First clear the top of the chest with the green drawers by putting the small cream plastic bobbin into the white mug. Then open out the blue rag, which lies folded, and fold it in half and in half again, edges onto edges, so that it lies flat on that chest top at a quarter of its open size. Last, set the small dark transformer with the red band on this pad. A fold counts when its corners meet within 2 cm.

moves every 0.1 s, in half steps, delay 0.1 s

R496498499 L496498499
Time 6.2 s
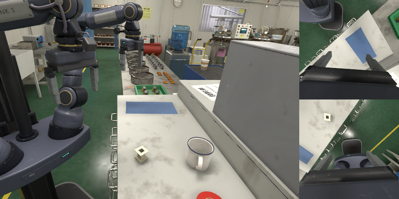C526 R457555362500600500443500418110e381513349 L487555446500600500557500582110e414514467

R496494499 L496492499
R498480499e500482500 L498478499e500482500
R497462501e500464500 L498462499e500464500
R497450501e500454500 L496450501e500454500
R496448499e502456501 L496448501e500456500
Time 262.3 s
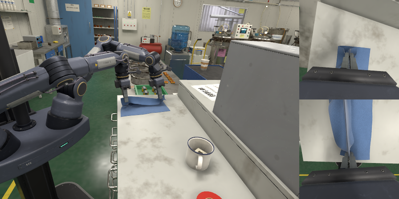C526 R480607455515598488534483407003e426549397 L528607472527596494532485406003e443542511

R502522475493500496500 L503522478494498504500
R501526485506500502500 L502524486504500508500e531516495
R499522491509500505500 L500520494508500509500
hold
R496506499502500501500
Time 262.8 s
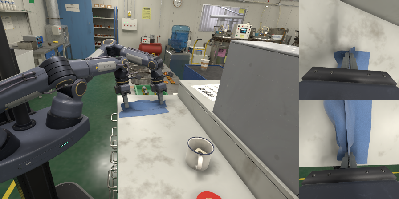C526 R481612451516598487534482408003e428548393 L529612468521598493534486407003e449545510

hold
hold
R496506499500500500540 L498500499501500498540
R496504494500500500540 L501500496501500498540
R495502490500500500540 L504500493500500500540
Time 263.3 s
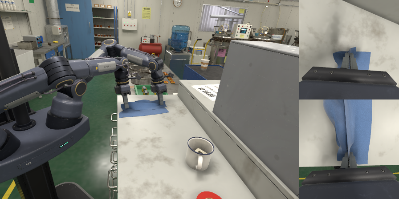C526 R480612450516598487534482408003e428548392 L529613468522597493534486407003e448545510

R494502485500500500540 L508498490500500500540
R494496485500500500540 L506498487500500500540
R494496485500500500531 L506496489500500500540
R496498486 L505498491500500500531
R496498486 L506498489
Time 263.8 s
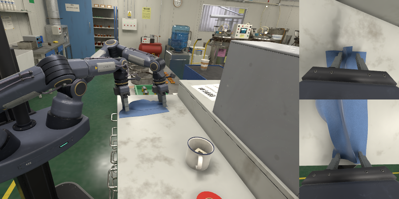C526 R480612447516598487534482408060e429546388 L531612466521598493534486407057e452545508

R496500486 L506500489
R494502485 L508500490
R494502485 L506500489
R496502486 L506500489
R496502486 L506498489
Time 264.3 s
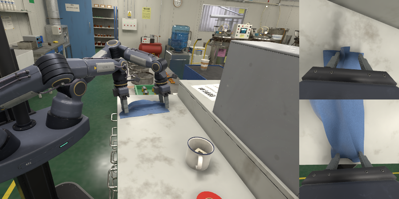C526 R479613443516598487534483407060e430544384 L534612463521598494534487407059e455545507

R497502489
hold
R496502499
hold
R496498499500500500500 L498496499
R496480501506500502500 L496478499504500501500
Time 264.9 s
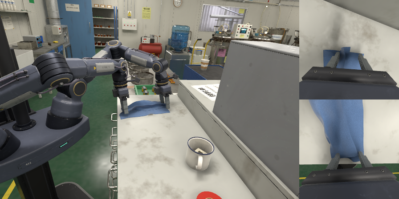C526 R479613442516598488534483407060e430543383 L534612462521598493534486407059e455545506

R499456504511500504500 L492454499507502504500
R508438507515498505500 L480438498510502508500
R519436513517498506500 L467438498511502512500e496464480
R527446515515500505500 L461446498511500512500e493470483
R528458518513500504500 L461456498507500511500
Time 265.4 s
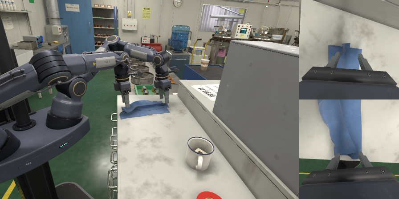C526 R483600444512599499535495406060e429542382 L530600462514599500534495406059e454537502

R518476510 L473476498504500508500
R505490504502500501500 L488490498
hold
hold
hold
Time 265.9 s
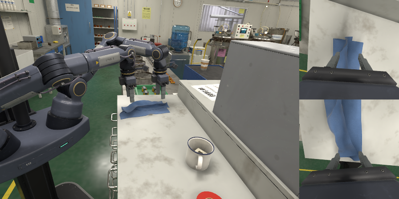C526 R486596446510599503535500406060e429544385 L526596462510599503534499406059e453534501

hold
R498500493511498506475
R500504487521494513500
R502506480526490517500
R500506481528490518500
R500504481528490518500
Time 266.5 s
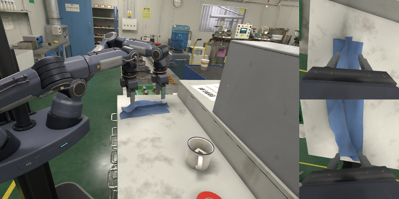C526 R487597443500598518539516409044e433546375 L526596462510599503534499406059e453534501

R500504481530490518500
R500504481530490518500
R500504481529490520500
R499504483529490520500
R499506485528490518500
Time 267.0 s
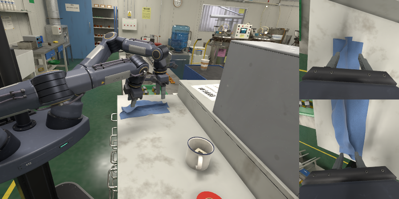C526 R488599439481589542541546421035e438555365 L526596462510599503534499406059e453534501

R498510487528492518500
R497516491530494518500
R496522494532496519500
R494528498530498518500
R492528504529500516500
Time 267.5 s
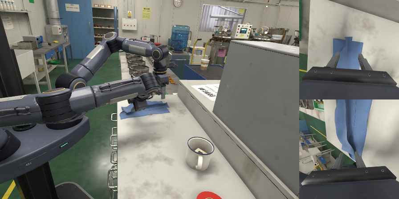C526 R488603436464570562535572439035e441568360 L526596462510599503534499406059e453534501

R492524510525500513500
R492516516516500509500
R491508522505500504500
R491500527
R492500525
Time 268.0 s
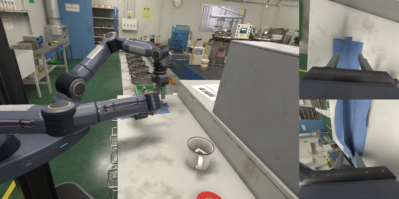C526 R487608440459557571528582451035e442574362 L526596462510599503534499406059e453534501

R493498523
R493498523
R495498515
hold
hold
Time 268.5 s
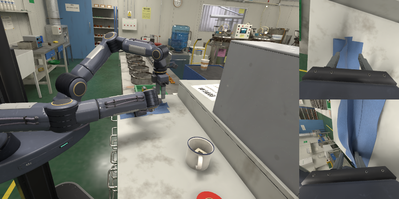C526 R486608446459557571528582450035e442574365 L526596462510599503534499406059e453534501

hold
R496498499500500500465
hold
hold
hold
hold
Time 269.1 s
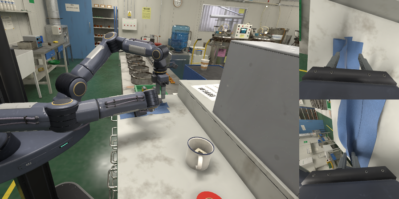C526 R486608446459557571528582450003e442574365 L526596462510599503534499406059e453534501

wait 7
R496498501
hold
hold
hold
R494494500488502492500e500488494
R491490501478504484500
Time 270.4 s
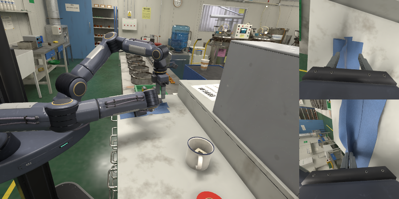C526 R486608446459558571528582450002e441573365 L526596462510599503534499406059e453534501

R489484501471504480500
R489486501469504479500
R489484503469504479500
R491486503469504479500
R491488503467504479500
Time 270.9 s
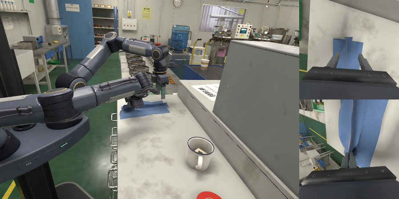C526 R484605447474580553539559430002e439559364 L526596462510599503534499406059e453534501

R491490503466506481500
R491494503468506483500
R489494501466504482500
R491496501466504481500
R491494503466504481500
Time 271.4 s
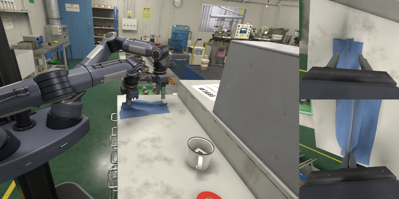C526 R483603447491596527543528414002e434548374 L526596462510599503534499406059e453534501

R491494503468504481500
R491494503468504481500
R491494503471504484500
R491494501477504486500
R496496499486502491500e492504525
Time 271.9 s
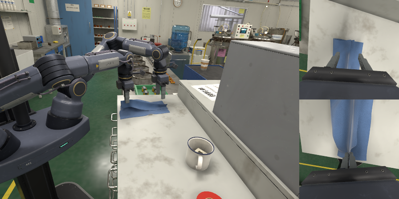C526 R481602449507600501542498409002e428544386 L526596462510599503534499406059e453534501

hold
hold
hold
hold
L502518513499500502500
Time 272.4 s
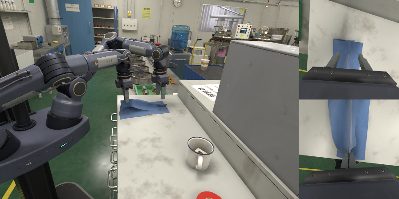C526 R481602448510599496541493409002e428544387 L526596462510599503534499406059e453534501

L507538523501500504500
L510550527
L508550521499500504500
L501546515499498502500
L499540508
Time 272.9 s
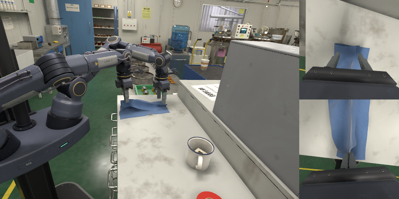C526 R481602449509599496542493409002e428544387 L528608467507600502535500406059e456541503

L496534507e503522511
L494524506e501520511
L494512504
hold
hold
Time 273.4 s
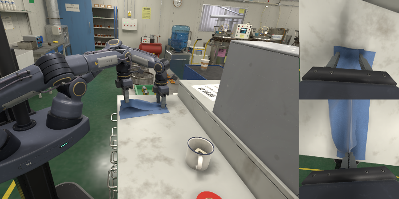C526 R481602448509599497542493409002e428544387 L528614469507600503535500406059e456544505

L498500499500500500540
L499500497500500500540
L501500492500500500540
L502500486500500500540
L504500480500500500540
L502502480500500500535
L502502482
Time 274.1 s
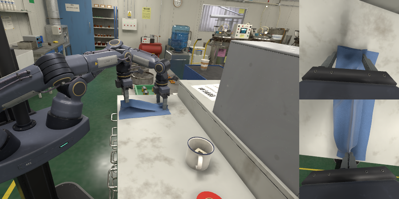C526 R481602448510599496542493409002e428544387 L529614466507600502535500406093e459544503

L502500486
L501500492
L499502496
hold
hold
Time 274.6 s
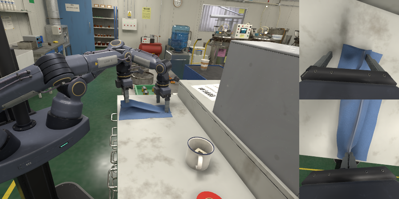C526 R481602448510599496541493409002e428544387 L530614463507600502535500406107e460544503

hold
R494500494489504496500
R494504487477508493500
R492506485471510491500
R495504484470512490500
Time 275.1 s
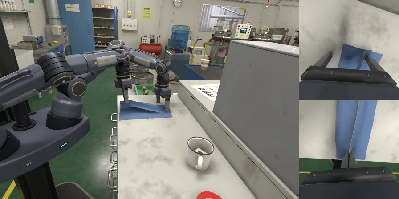C526 R481603447513598483537480409002e426545393 L530614463507600502535499406107e460544503

R495504484468512489500
R492504485468512489500
R492508485473510491500
R492510487479510493500
R490518491488510498500 L498500499
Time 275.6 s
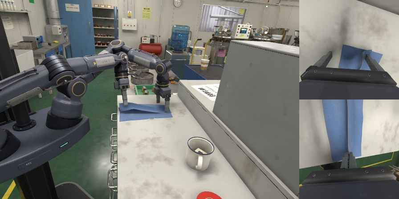C526 R480605443518589459525455414002e422551404 L530614463507600502535499406107e460545503

R489526494500508500500
R492526498515506505500
R494518500527504507500
R492514504533504509500
R492512504535504509500
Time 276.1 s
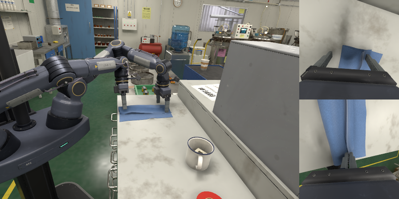C526 R479610443514593467522465409002e424550400 L530614463507600502535499406107e460544503

R492512504535504509500
R494510504535502509500e527494431
R495506503533502509500
R496504501529502507500
R493504502518500504500
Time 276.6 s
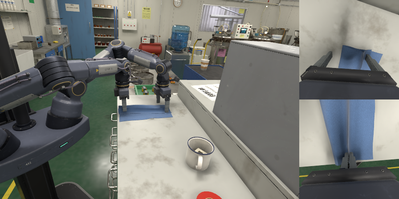C526 R479613444506600498521497402002e432545380 L530614463507600502534500406107e460544503

R493504502
hold
hold
R496504501502500501516
hold
R496504499499500502500
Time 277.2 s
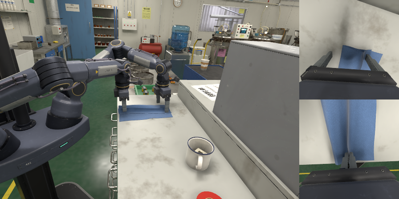C526 R479613444506600501521500402002e432545378 L530614463507600502534499406107e460544503

R496504501
hold
R498500499
hold
R496502499
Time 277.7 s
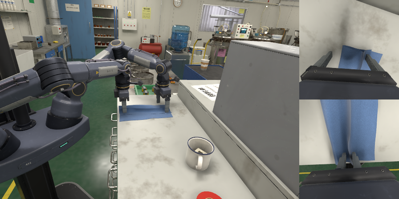C526 R479613444505600501521500402018e432546378 L530614463507600502535499406107e460544503

R496506499
R498508499
R498510499
R498510499
hold
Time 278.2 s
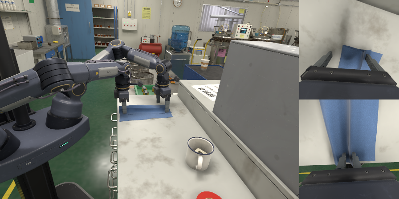C526 R479614444505600501521500402018e432546378 L530614463507600502535500406107e460544503

hold
R497510497500500500540
R499510489500500500540
R502508482498500499540
R501508477498500499540
R501508479500500500538
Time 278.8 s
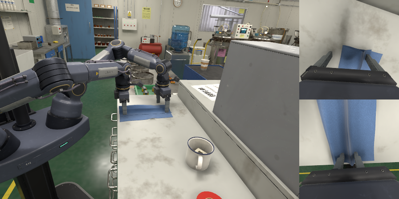C526 R479614441505600501521500402045e433545376 L530614463507600502535499406107e460544503

R500508481
R500508487
R499508489
hold
R498510493
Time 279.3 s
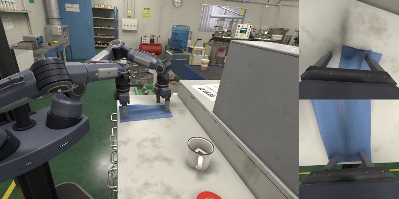C526 R480614439505600501521500402067e433545374 L530614463507600502535499406107e460544503

hold
hold
hold
L498484499
L498468499
L498458499
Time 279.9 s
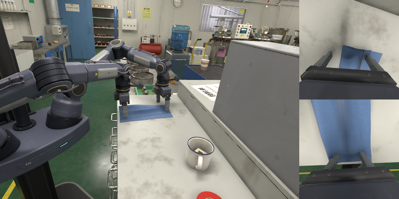C526 R480614439505600501521500402067e433545373 L530611463507600502535500406107e460543502

L496462499
L496474499
hold
hold
hold
L505500485500512500460
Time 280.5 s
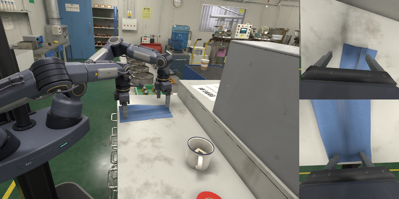C526 R480614438505600501521500402067e433545373 L530606463507600502535500406107e459540501

L512500470499520502460
L513508466499520502460e530524491
L507516477499514502500
L502522488499508502460
L499524496500502500462
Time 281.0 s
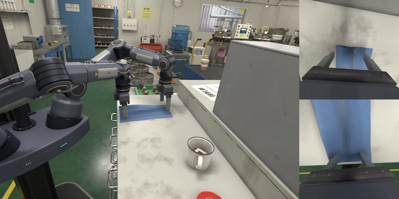C526 R480614438505600501521500402067e433545373 L533609457505600501522500402080e465545499

L496526499
L496524501
L496514499
hold
L498502499
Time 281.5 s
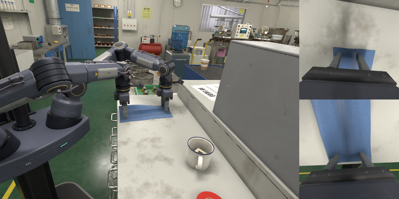C526 R480614438505600501521500402067e433545373 L533614457505600501522500402049e465546500

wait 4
L500504500
L500506500
L498506499
hold
hold
L497506497500500500540
L499506491
L501506484
L502506480
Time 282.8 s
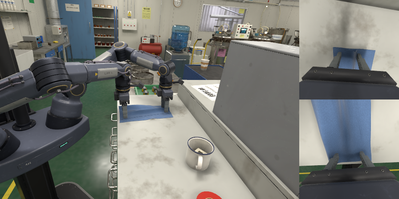C526 R480614438505600501521500402067e433545373 L533614456505600501522500402054e466546499

L501506484500500500500
L500506487
L499506491
L498506493
hold
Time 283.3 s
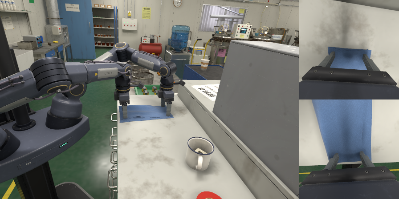C526 R480614438505600501521500402067e433545373 L534614452505600501522500402088e468547497

hold
hold
R499492497
R498474499499500497500
R499462510501498492500
R498464525502498488500
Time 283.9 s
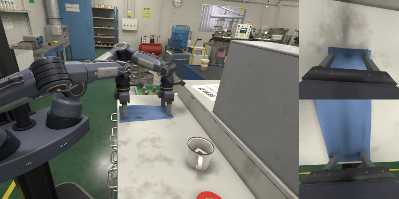C526 R480612438505600501521500402068e432544374 L534614452505600501522500402088e468547497

R500476540504500480500
R501484549506500477500
R501488549506498477500
R499490542505500478500
R499492523
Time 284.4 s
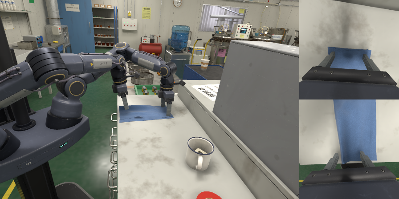C526 R481606450524597505522499403068e428538379 L534614452505600501522500402088e468546497

hold
hold
hold
R497500501
hold
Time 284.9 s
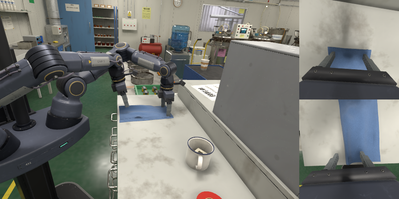C526 R481606451527596505522499402068e427537380 L534614452505600501522500402088e468546497

R491502495500498506500
R482504486498498518500
R478512482496500526500
R483522486494500523500
R491526489496500518500
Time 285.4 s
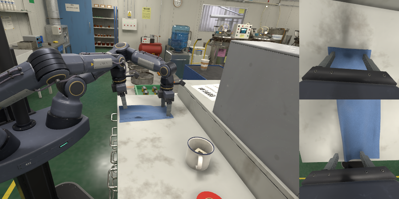C526 R478608449512599503522500403068e429541380 L534614452505600501522500402088e468546497

R497520484498500512500
R500512481498500508500e509518492
R502506480e508512488
R502506480
R502506482
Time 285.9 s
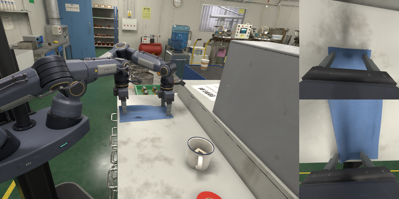C526 R478612445506600501523500403068e431544379 L534614452505600501522500402088e468547497

R502506482499500502500
R501506484
R501508484
R499508483
R500506487
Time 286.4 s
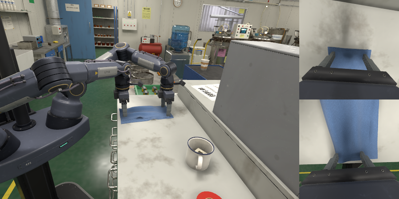C526 R479614440505600501522500403068e433545375 L534614452505600501522500402088e468547497

hold
hold
hold
R498482499
R497466495498502499500
R499466483
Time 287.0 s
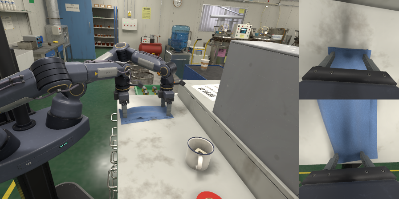C526 R479612439505600501522500403068e432543374 L534614452505600501522500402088e468547497

R501486473
R501506477
R500520487
R497526497498500499500
R499524497
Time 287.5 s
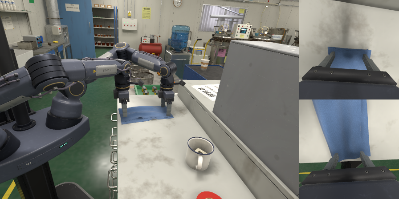C526 R480612435505600500522499402068e432542371 L534614452505600501522500402088e468547497

R498516499
hold
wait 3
R499506497
R499508497
R496508499
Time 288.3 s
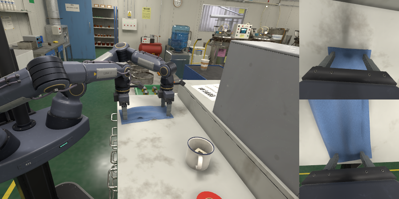C526 R480614435506600500522499402068e433543371 L534614452505600501522500402088e468547497

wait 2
R496508501498500499523
R494508506498502499500
R492508512
R491508516498504499500
R491508516498504499500
R491508516498504499500
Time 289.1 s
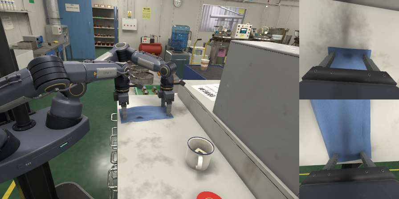C526 R479614437506600500519499402086e432543373 L534614452505600501522500402088e468547497

R491508516498504499500
R489508515497504501500
R489508513
R491508510496502499500
R494508506
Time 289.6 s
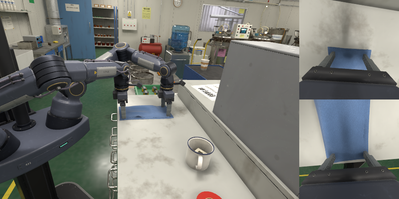C526 R478614441505600500517499401091e432544376 L534614452505600501522500402088e468547497

hold
R496508501497500501500
hold
hold
R496482499 L498480499
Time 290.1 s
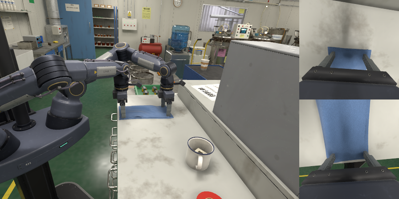C526 R478614442506600500516499401091e432544377 L534614452505600501522500402088e468547497

R495456496 L496456499
R490436478498504499500 L492444499498494499500
R486430453500508500500 L485446499500484500500
R482432420500514500500 L484460499500474500500e486478498
R477432396499518502500 L482470498500466500500e488482498
